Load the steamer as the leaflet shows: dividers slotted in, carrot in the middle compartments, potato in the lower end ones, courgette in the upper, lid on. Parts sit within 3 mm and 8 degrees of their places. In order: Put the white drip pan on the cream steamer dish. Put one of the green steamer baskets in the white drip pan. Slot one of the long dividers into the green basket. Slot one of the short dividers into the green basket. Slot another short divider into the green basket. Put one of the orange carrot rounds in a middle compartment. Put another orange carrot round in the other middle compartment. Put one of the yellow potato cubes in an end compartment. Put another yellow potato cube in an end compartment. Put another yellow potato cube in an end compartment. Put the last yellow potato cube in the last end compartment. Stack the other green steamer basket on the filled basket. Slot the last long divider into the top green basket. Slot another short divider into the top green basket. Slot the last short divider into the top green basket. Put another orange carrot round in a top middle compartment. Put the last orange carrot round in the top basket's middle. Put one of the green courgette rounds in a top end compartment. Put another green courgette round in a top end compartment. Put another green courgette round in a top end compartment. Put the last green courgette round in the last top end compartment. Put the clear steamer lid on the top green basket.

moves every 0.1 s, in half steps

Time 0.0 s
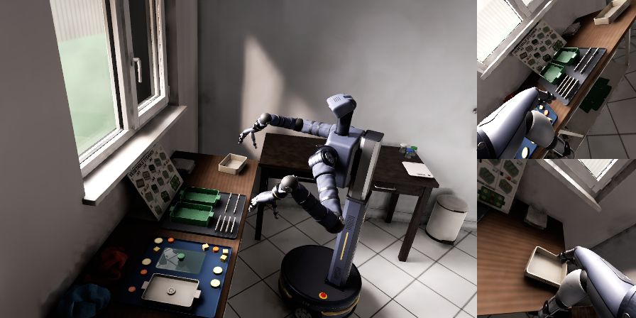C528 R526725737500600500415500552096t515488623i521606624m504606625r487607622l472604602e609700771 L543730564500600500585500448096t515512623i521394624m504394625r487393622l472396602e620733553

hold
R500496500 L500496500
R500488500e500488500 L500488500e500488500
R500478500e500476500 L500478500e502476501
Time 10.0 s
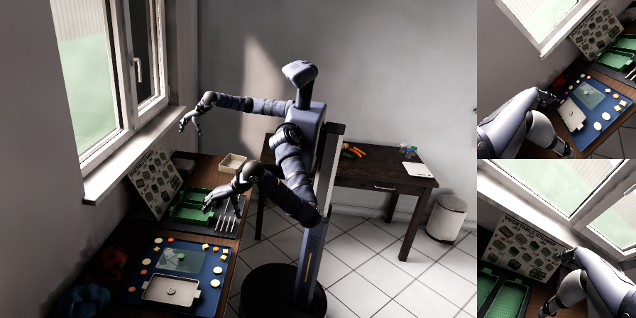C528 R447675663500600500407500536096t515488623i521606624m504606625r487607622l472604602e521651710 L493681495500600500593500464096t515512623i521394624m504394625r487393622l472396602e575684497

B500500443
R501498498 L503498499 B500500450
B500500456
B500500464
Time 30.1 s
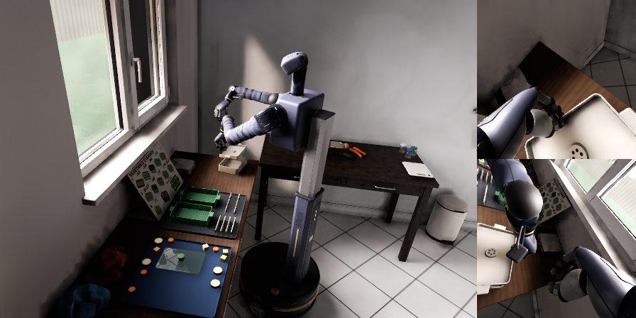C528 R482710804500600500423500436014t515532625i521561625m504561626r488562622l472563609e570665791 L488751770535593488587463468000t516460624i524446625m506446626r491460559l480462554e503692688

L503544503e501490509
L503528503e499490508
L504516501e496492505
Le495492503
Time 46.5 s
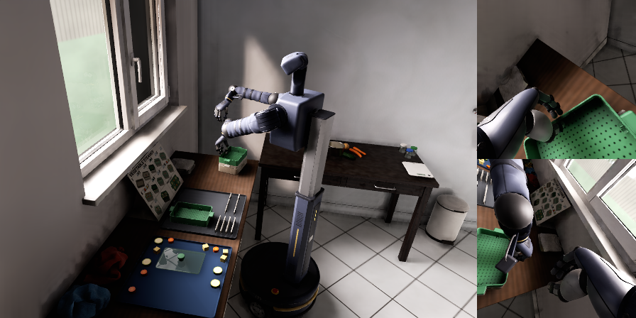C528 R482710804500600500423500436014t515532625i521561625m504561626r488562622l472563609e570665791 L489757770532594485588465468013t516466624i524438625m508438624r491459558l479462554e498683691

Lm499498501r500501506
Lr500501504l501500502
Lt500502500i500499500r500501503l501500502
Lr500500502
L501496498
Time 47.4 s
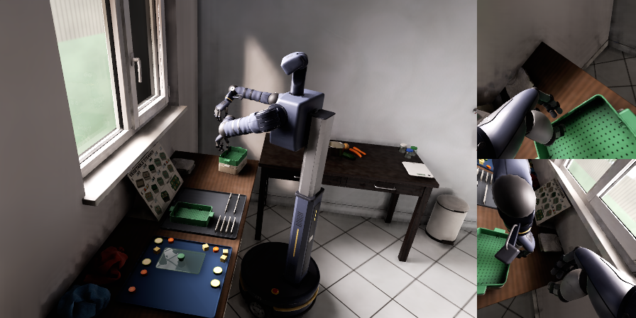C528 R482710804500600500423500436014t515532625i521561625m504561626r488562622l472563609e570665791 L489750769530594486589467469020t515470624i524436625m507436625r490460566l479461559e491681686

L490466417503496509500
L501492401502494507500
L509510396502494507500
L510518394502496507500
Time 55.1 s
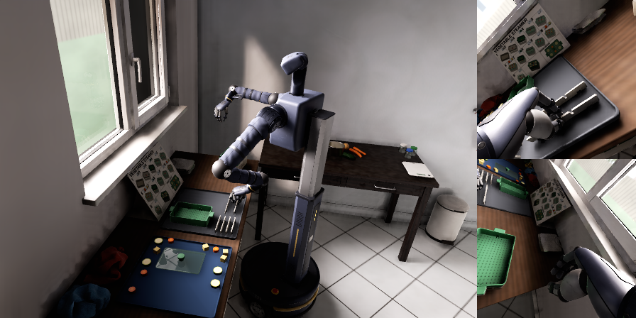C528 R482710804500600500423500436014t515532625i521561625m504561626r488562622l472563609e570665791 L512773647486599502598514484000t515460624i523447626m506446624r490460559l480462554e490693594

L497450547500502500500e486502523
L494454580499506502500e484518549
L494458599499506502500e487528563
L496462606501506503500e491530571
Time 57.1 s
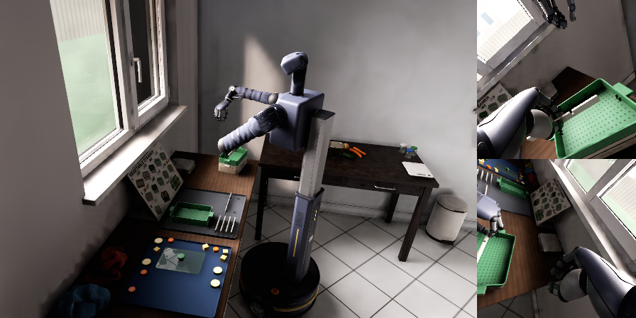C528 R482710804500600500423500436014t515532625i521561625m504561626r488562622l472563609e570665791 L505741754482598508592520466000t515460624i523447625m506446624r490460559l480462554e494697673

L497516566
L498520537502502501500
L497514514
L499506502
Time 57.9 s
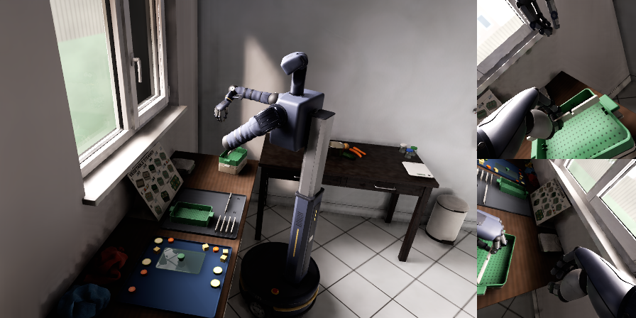C528 R482710804500600500423500436014t515532625i521561625m504561626r488562622l472563609e570665791 L505745765481598509591521464000t515460624i523447625m506446624r490460559l480462554e499696680

hold
hold
hold
L497508495492498491500
L496516494484496484500
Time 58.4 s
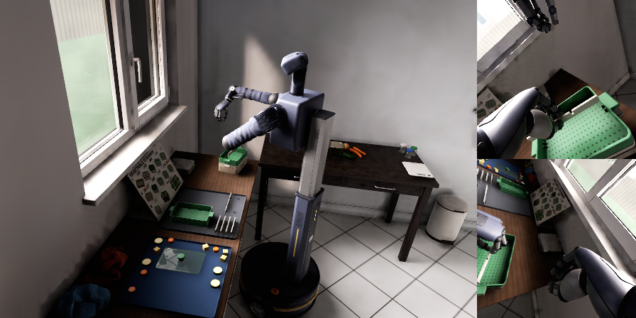C528 R482710804500600500423500436014t515532625i521561625m504561626r488562622l472563609e570665791 L504746764484598507592517464000t515460624i523447625m506446624r490460559l480462554e499696680

L495518496489496488500
L498516499
L501512503
L504508506
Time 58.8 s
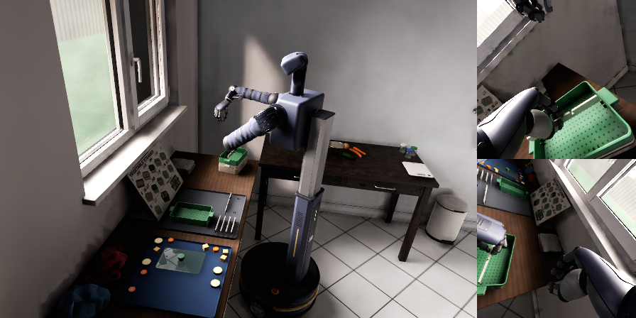C528 R482710804500600500423500436014t515532625i521561625m504561626r488562622l472563609e570665791 L504750764489599502593511465000t515460624i523447625m506446624r490460559l480462554e500697680

L503508503
L502510501
L501514498505500497500
L499516496508500496500
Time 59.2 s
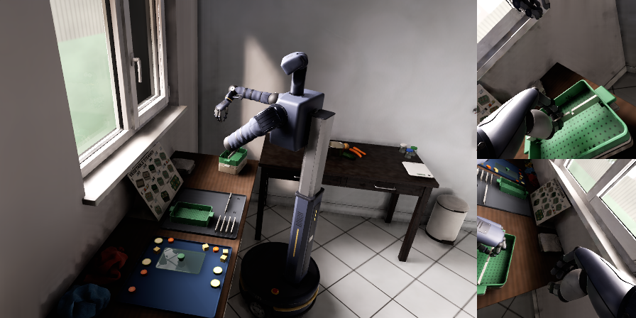C528 R482710804500600500423500436014t515532625i521561625m504561626r488562622l472563609e570665791 L505752764490599504593511466000t515460624i523447625m506446624r490460559l480462554e501698680

L497516495
L499516497
L501518498e500500500
L502518501
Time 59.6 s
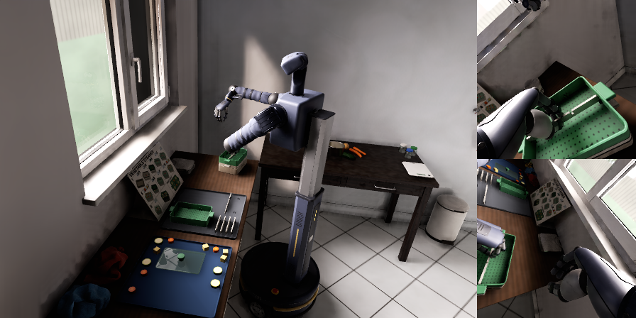C528 R482710804500600500423500436014t515532625i521561625m504561626r488562622l472563609e570665791 L504756764491599505593511466000t515460624i523447626m506446624r490460559l480462554e501699678

L500514500
L500512500
L500508500
hold
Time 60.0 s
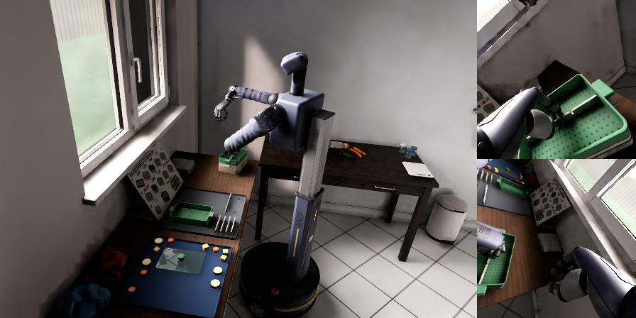C528 R482710804500600500423500436014t515532625i521561625m504561626r488562622l472563609e570665791 L504758764491599505593510466000t515460624i523447626m506446624r490460559l480462554e502699679

hold
Lt501491497i499505498m500504498l499500500
Lt500501500i500501500m500501500l500500501
Lt500502500i500498500m500498500l501500500
Lt500503500i500497500m500497500l501500500
Lt500503500i500496500m500496500
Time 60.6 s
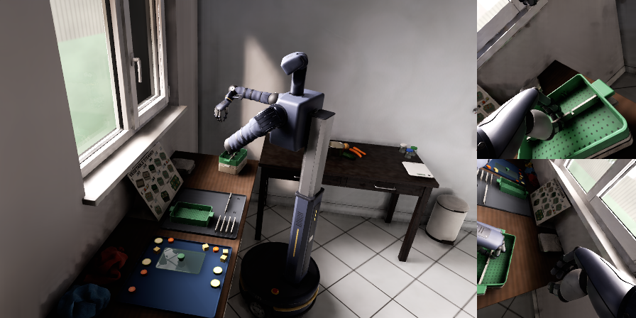C528 R482710804500600500423500436014t515532625i521561625m504561626r488562622l472563609e570665791 L504758764491599505593510466003t514463624i523445626m506444625r490460559l480462554e502699679

Lt500507500i500491500m500492500r500500502l500500501
Lr500500503l500500502
Lr500500504l500499504
Lt501502500m500498501r500500504
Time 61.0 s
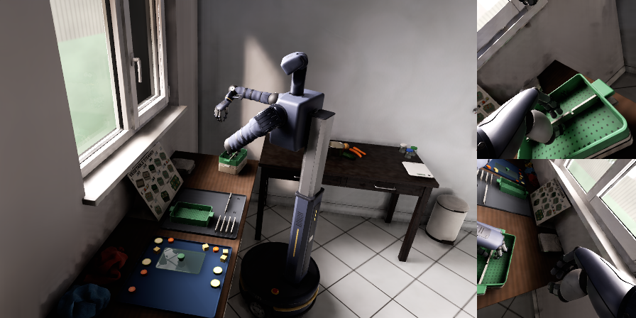C528 R482710804500600500423500436014t515532625i521561625m504561626r488562622l472563609e570665791 L504758764491599505593510466018t514469624i523437626m506437625r491460562l479462556e502699679

Lr499499503l500500503
Lr500500502
Lt500501500r500500502l500500502
L500486500
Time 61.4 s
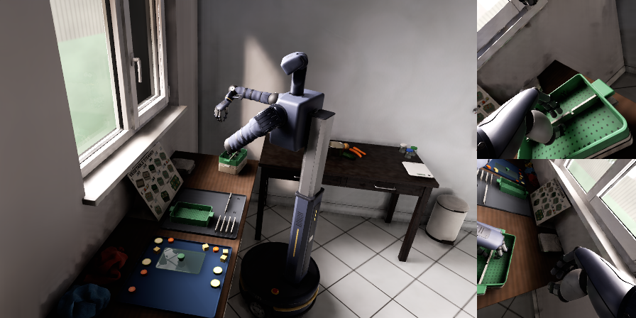C528 R482710804500600500423500436014t515532625i521561625m504561626r488562622l472563609e570665791 L505758764491599505593510466019t515470624i523436626m506436625r490460565l479461559e502699679

L499462502
L494450487500498500500
L489450463
L480464434501498498500e452496448
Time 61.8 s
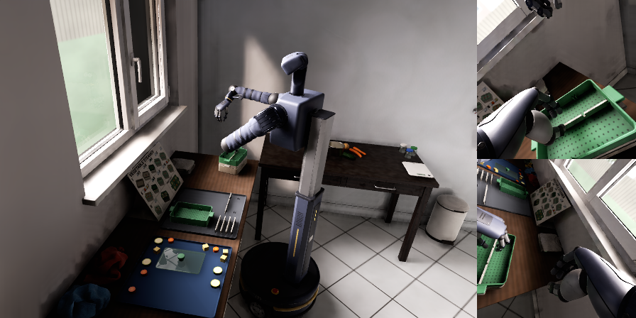C528 R482710804500600500423500436014t515532625i521561625m504561626r488562622l472563609e570665791 L503748759491599505594511466020t515471624i523436626m506436625r490460566l479461560e497698676

L471480410499496497500e444500427
L465492396e447504413
L464496393499496497500e454502405
L462496393499496497500e459496400
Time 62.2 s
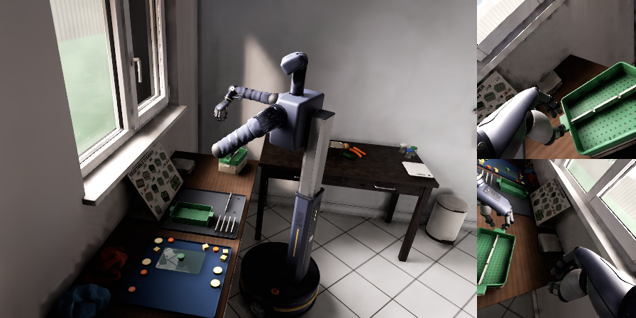C528 R482710804500600500423500436014t515532625i521561625m504561626r488562622l472563609e570665791 L495746736492600505595509469020t515471624i523436626m506436625r490460566l479461560e486698657

L464496391498496499500e463492397
L466498392498496499500e468486399
L465498396497496497500e473480398
L464500398497496497500e479474398
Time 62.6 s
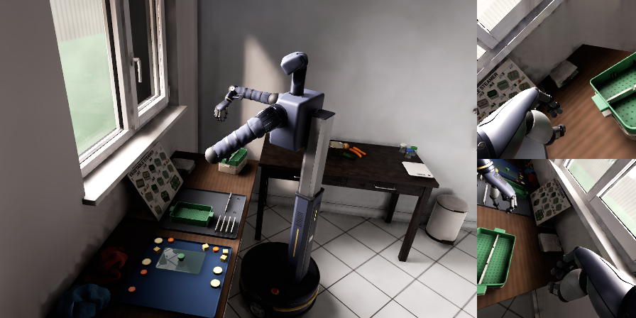C528 R482710804500600500423500436014t515532625i521561625m504561626r488562622l472563609e570665791 L488745713493600504596507472020t515471624i523436626m506436625r490460566l479461560e479695634

L464500398499496497500e485468394
L465498396499496497500e490460391
L466498394498496499500e496452391
L465496396498496499500e502444393
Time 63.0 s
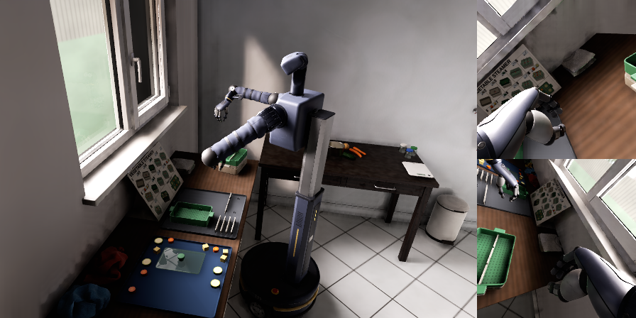C528 R482710804500600500423500436014t515532625i521561625m504561626r488562622l472563609e570665791 L480745689494600503597506475020t515471624i523436626m506436625r490460566l479461560e477686610

L464496398499496497500e509436396
L465498396499496497500e516428400
L468500394499496497500
L473502392499496497500
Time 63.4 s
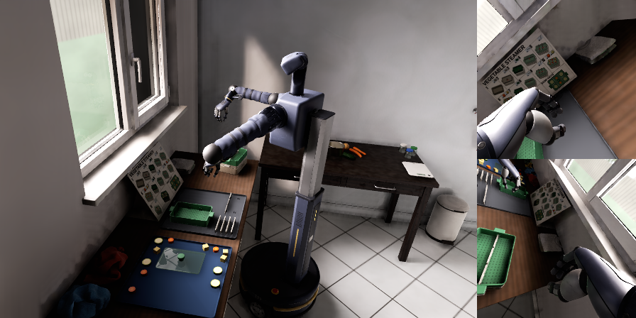C528 R482710804500600500423500436014t515532625i521561625m504561626r488562622l472563609e570665791 L473744666496600502597504477020t515471624i523436626m506436625r490460566l479461560e480671588

L480504390
L490510391498496499500
L500518392499496497500
L508526393499496497500
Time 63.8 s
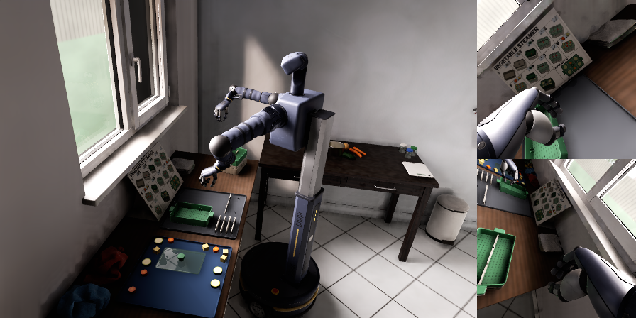C528 R482710804500600500423500436014t515532625i521561625m504561626r488562622l472563609e570665791 L471747642497600501598503480020t515471624i523436626m506436625r490460566l479461560e489654573

L518532394
L528536398501496498500
L533538399
L535540402498498499500
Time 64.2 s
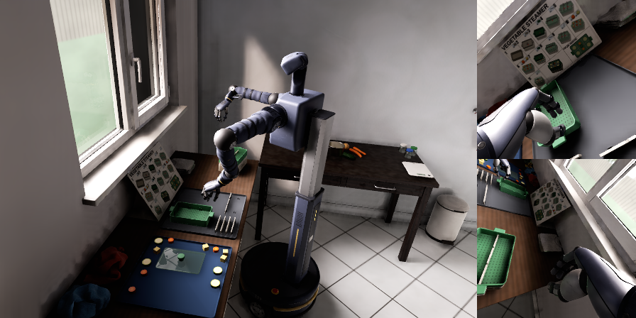C528 R482710804500600500423500436014t515532625i521561625m504561626r488562622l472563609e570665791 L478755619498600501598502482020t515471624i523436626m506436625r490460566l479461560e494644568

L533540401498496499500
L530538404499496497500
L528536410
L524534428499498497500
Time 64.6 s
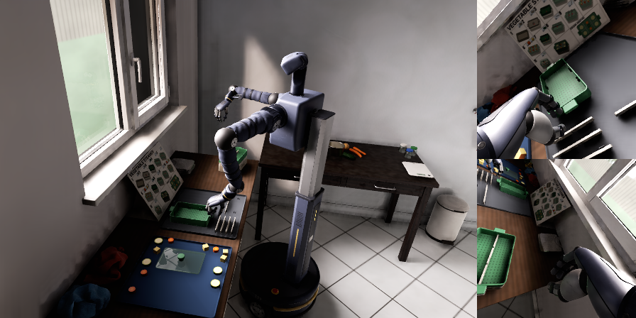C528 R482710804500600500423500436014t515532625i521561625m504561626r488562622l472563609e570665791 L485764599500600500599500484020t515471624i523436626m506436625r490460566l479461560e495643567

L517530455
L509520478
L503510491
hold
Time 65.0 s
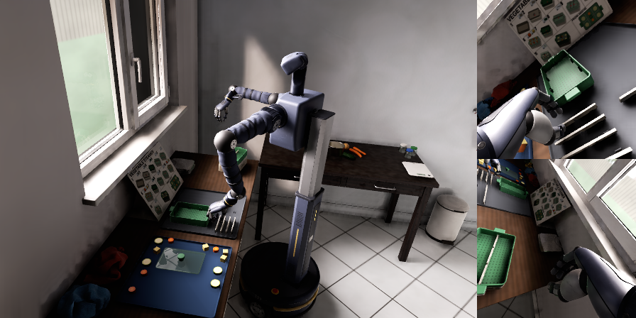C528 R482710804500600500423500436014t515532625i521561625m504561626r488562622l472563609e570665791 L486768594500600500599500484020t515471624i523436626m506436625r490460566l479461560e494646568

L501500498
hold
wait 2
L500518500t500499500i500502500m500501500
L500536500t501493499i500504499m500504499r500500499l500500499
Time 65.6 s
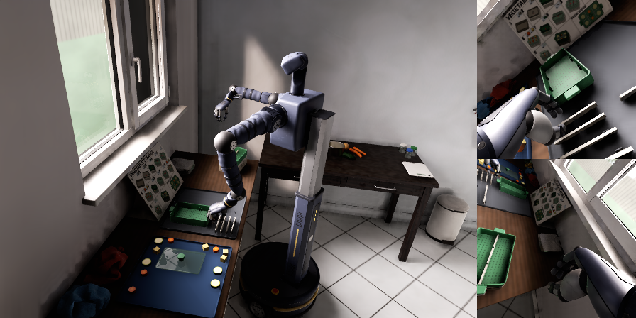C528 R482710804500600500423500436014t515532625i521561625m504561626r488562622l472563609e570665791 L486769594500600500599500485020t515471624i523436626m506436625r490460566l479461560e494647568

L499538502t500498500i500502500m500501500r499500500
L500528500499500502500t501492498i500504498m500504498r500500499
L502514501t499500500i500501500m500501500r500500501l500500501
Lt500497499i500502499m500502499r500499500l501500500
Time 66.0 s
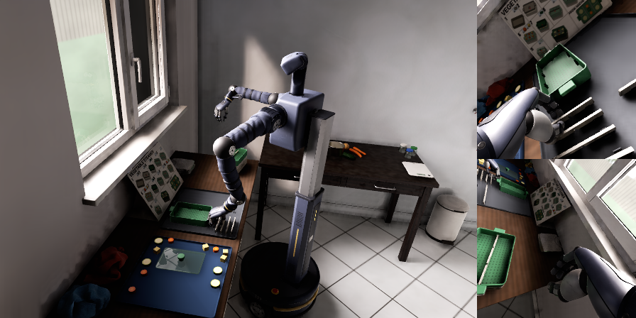C528 R482710804500600500423500436014t515532625i521561625m504561626r488562622l472563609e570665791 L486775594499600500599500484010t515465623i523440625m506440624r490460566l479461559e493653569

Lt500492498i499504499m500504499r500499498l500499498
Lt501485495i499507498m500507497r500500497l501500497
Lt500503501i500498501m500499501r500501501l500500501
Lt500501500i500499500m500500501r500500501l500500501
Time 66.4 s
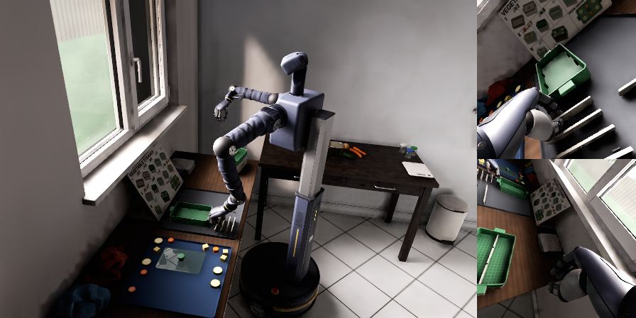C528 R482710804500600500423500436014t515532625i521561625m504561626r488562622l472563609e570665791 L486775594499600500599500484004t516461622i523442624m506442624r490460564l479461558e493654569

Lt501495498i500503499m500503499r500499498l500499498
L500500500t501487496i499507498m500507497r500500497l501500497
Lr500500497l501500497
Lr500500497l501499498
Lt501490496i499506498m499506498l500500498
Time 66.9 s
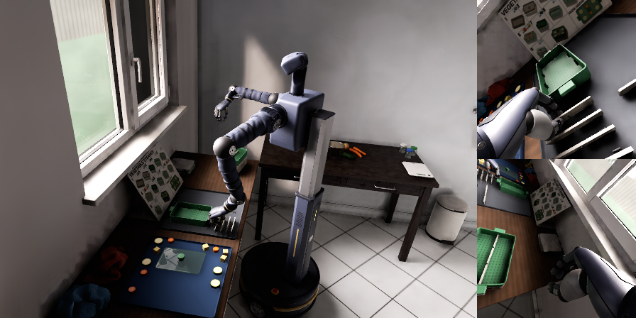C528 R482710804500600500423500436014t515532625i521561625m504561626r488562622l472563609e570665791 L486775594499600500599500484000t516458622i523444624m506443624r490459561l479460555e493654569

Lr500500497l500500498
Lt501489496i499507498m499507497r500499497l500500498
L499500497l500499498
hold
Lr499499498l500499498
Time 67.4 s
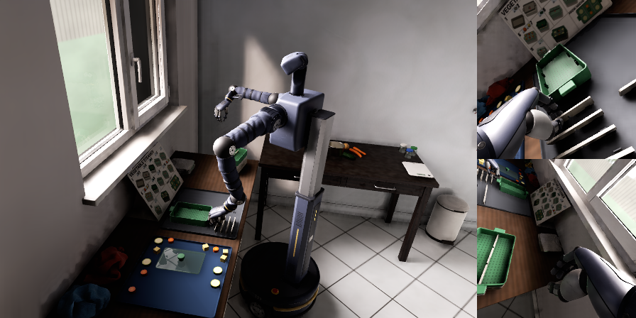C528 R482710804500600500423500436014t515532625i521561625m504561626r488562622l472563609e570665791 L486775594499600500599500484000t516458622i523444624m506444624r490458558l479459552e493653569

hold
hold
hold
Lt501488495r500499500l501501502
hold
hold
Lm500507497l501501501
hold
Ll501501501
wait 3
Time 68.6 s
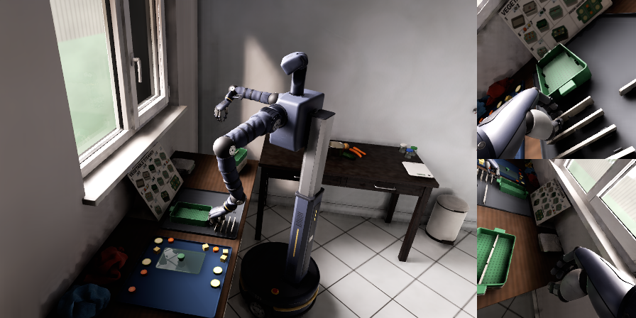C528 R482710804500600500423500436014t515532625i521561625m504561626r488562622l472563609e570665791 L486775594499600500599500484000t516458622i523444625m506444624r490457557l479461553e493653569

L499476504
L494450513500504500500
L483434532500512500500
L475426555502520501500
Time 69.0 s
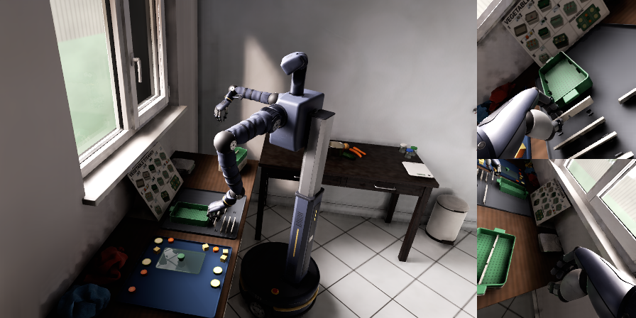C528 R482710804500600500423500436014t515532625i521561625m504561626r488562622l472563609e570665791 L485768596499600499598501482000t516458622i523444625m506444624r490457557l479461553e494645568

L472426573502526501500e518438489
L472434584502530501500e520454490
L480446592502532501500
L488458599502532501500
